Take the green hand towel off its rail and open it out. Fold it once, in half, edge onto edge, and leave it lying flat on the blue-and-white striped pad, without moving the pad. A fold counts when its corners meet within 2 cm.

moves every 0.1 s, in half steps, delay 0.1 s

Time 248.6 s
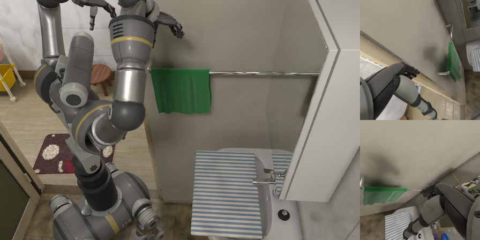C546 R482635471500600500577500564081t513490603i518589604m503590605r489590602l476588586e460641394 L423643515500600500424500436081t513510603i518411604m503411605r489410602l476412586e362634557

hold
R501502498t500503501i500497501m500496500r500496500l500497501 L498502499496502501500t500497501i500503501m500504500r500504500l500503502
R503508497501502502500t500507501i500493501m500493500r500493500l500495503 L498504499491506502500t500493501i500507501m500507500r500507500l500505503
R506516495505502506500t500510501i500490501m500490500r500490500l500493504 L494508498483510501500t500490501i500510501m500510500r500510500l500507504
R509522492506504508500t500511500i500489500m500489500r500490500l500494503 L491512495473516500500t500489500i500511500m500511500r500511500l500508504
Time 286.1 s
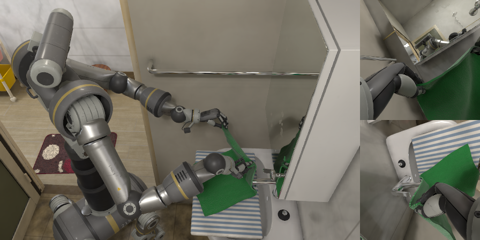C546 R554745423583513554488599494000t511535604i518542605m503544606r490539603l477540592e449733379 L535747474572567482431572491000t511466605i518459605m503458606r490461603l477460592e422718520

R445538476495498509500 L443538475505486497500
R446540476496498507500 L443538473505488497500
R450542477495496509500 L445542474502490501500
R452546478495496509500 L446544476499494502500
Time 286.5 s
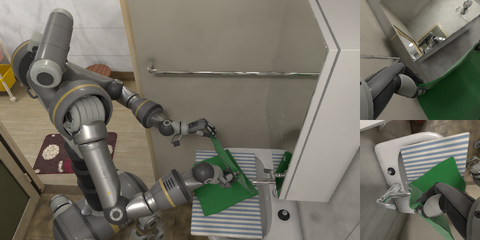C546 R542754418581520555482598490000t511535604i518542605m503544606r490539603l477540592e438735375 L522755469575566492434574487000t511466605i518459605m503458606r490461603l477460592e415728520

R454548478495498509500 L450546477499496504500e461544485
R454552480495498511500 L452548478498498506500e461540483
R456552481495498511500 L454550478498500508500
R460556480495498511500 L457552482498502508500
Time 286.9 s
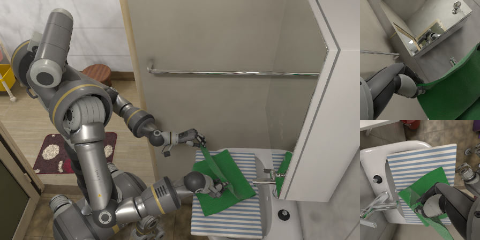C546 R531765414578528556475596486000t511536604i518542605m503544606r490539603l477540592e429735373 L511765464573568493431571484000t511466605i518459605m503458606r490461603l477460592e408736517

R463558483495498511500 L459556482498502508500
R463558483495496511500 L463556483496502507500e463532483
R467556484495496511500 L467556486496504505500e464530481
R471554485495498511500 L468556489497504503500
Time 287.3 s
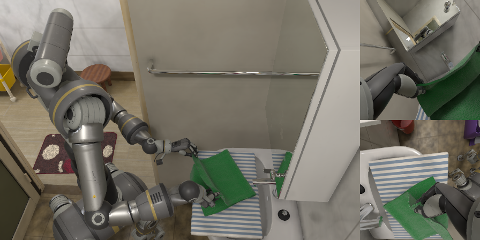C546 R523778410574536556468593482000t511536604i518542605m503544606r490539603l477540592e423735372 L503777460569572490427567484000t511466605i518459605m503458606r490461603l477460592e401742514

R476550489495498509500 L474552488498506501500
R478548490495498509500 L476550489498506501500
R480544490496498507500 L479544492496504501500
R481538493496500507500 L481540493496504501500e478514481
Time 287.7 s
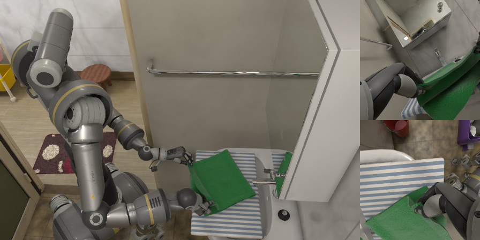C546 R518788408571543556462590478000t511536604i518542605m503544606r490539603l477540592e420736372 L497788457567573486426566485000t511466605i518459605m503458606r490461603l477460592e396746512

R485528494496500505500 L487528494
R493518496t508538474 L491518495
R496510499499500502500 L496508499
L498504499
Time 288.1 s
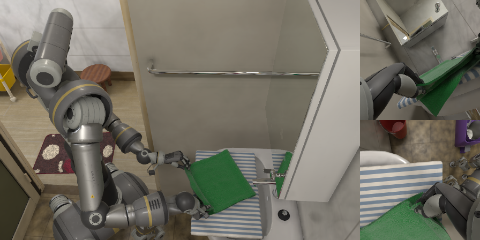C546 R515794406569546555460589476000t511536604i518542605m503544606r490539603l477540592e419736372 L494794456567572484426565486000t511466605i518459605m503458606r490461603l477460592e393748509

hold
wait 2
R502498501t507535478i497479488m501488493r500501500l500502500 L504498501t507463477i497520489m501511493r500499500l500499500
R502496501t504518491i499493496m500498497r499507500l499507501 L506496502t505481490i499507496m500501497r499493500l499494501
R502494501t502495499i500510500m500509499r499514500l499515500 L506496502t502503499i500491500m500488500r499485500l499487501
